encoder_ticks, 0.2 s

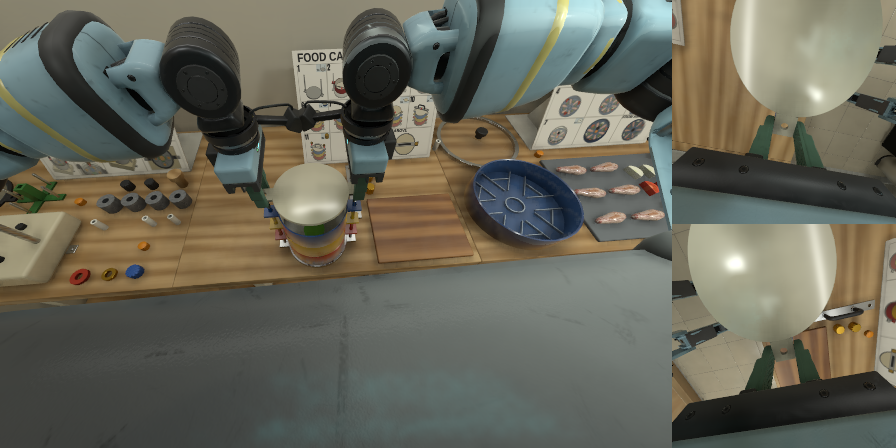R joints 123 27 -97 111 100 -84 -6, 417 -74 220, 0 0 -100, 100 -2 0, 28. L joints 110 32 -82 114 92 -97 -9, 419 104 219, 0 0 -100, -100 1 0, 28. Torso joints 452. Base. Head -6 60. Camera 153 -7 550, 49 -5 -87, -10 -99 0
3453,2353,941,3314,3187,1088,1982,28,3299,2408,1114,3341,3097,943,1951,28,452,0,0,2048,1982,2733

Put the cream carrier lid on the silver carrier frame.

3447,2352,937,3312,3180,1092,1980,0,3293,2409,1111,3343,3090,949,1953,18,452,0,0,2048,1983,2732
